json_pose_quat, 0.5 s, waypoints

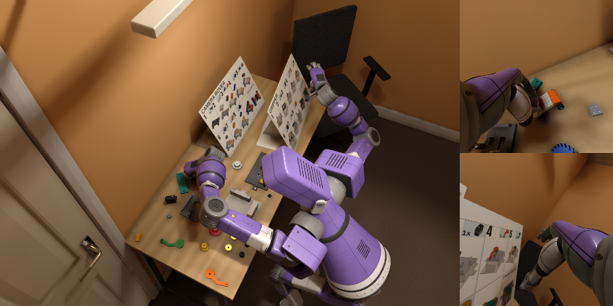R 447 -599 239, 42 -49 -77, 50 -58 64, 96, tips 15 -12 123, 21 106 124, 4 106 125, -13 107 122. L 662 62 27, -1 2 -100, -88 -47 0, 0, tips 18 -41 102, 19 -53 105, 6 -45 63, -10 -43 56. Base. Camera -19 699 1495, 34 -47 -82, -82 -57 -2
{"right": {"position": [0.447, -0.599, 0.239], "rotation": [0.320, 0.880, 0.330, 0.119], "gripper": 0.096, "thumb": [0.015, -0.012, 0.123], "index": [0.021, 0.106, 0.124], "middle": [0.004, 0.106, 0.125], "ring": [-0.013, 0.107, 0.122]}, "left": {"position": [0.662, 0.062, 0.027], "rotation": [0.008, -0.856, 0.516, 0.009], "gripper": 0.000, "thumb": [0.018, -0.041, 0.102], "index": [0.019, -0.053, 0.105], "middle": [0.006, -0.045, 0.063], "ring": [-0.010, -0.043, 0.056]}, "base": [0.000, 0.000, 0.000]}

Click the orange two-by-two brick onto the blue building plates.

{"left": {"position": [0.658, 0.061, 0.034], "rotation": [-0.001, -0.854, 0.520, -0.002], "thumb": [0.018, -0.038, 0.105], "index": [0.019, -0.051, 0.106], "middle": [0.006, -0.044, 0.065], "ring": [-0.010, -0.042, 0.058]}}
